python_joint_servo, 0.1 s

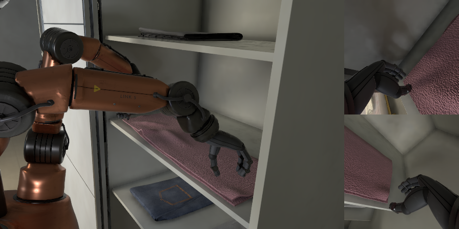R joints -23 36 7 75 -40 38 26, 600 38 1066, 12 5 -99, 94 31 13, 39, tips 12 14 105, 18 66 105, 3 65 106, -10 66 102. L joints -66 22 -127 115 -28 55 89, 172 522 1004, 6 -7 -100, 68 -72 10, 24, tips 13 -23 103, 17 -58 105, 3 -60 105, -11 -61 102. Torso joints 13. Camera 568 -532 1373, -17 94 -30, 98 19 3
right.servo_j([-0.393, 0.621, 0.126, 1.315, -0.698, 0.670, 0.461])
right.gripper.move(0.039)
right.move_thumb(0.012, 0.014, 0.105)
right.move_index(0.018, 0.066, 0.105)
right.move_middle(0.003, 0.065, 0.106)
right.move_ring(-0.010, 0.066, 0.102)
left.servo_j([-1.145, 0.382, -2.219, 2.011, -0.489, 0.958, 1.562])
left.gripper.move(0.024)
left.move_thumb(0.013, -0.023, 0.103)
left.move_index(0.017, -0.058, 0.105)
left.move_middle(0.003, -0.060, 0.105)
left.move_ring(-0.011, -0.061, 0.102)
torso.move(0.013)

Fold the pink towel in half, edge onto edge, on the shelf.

right.servo_j([-0.393, 0.622, 0.127, 1.313, -0.697, 0.671, 0.460])
right.gripper.move(0.040)
right.move_thumb(0.012, 0.013, 0.104)
right.move_middle(0.003, 0.066, 0.105)
left.servo_j([-1.160, 0.363, -2.218, 2.025, -0.519, 0.947, 1.597])
left.gripper.move(0.030)
left.move_thumb(0.013, -0.018, 0.104)
left.move_index(0.018, -0.060, 0.105)
left.move_middle(0.003, -0.060, 0.106)
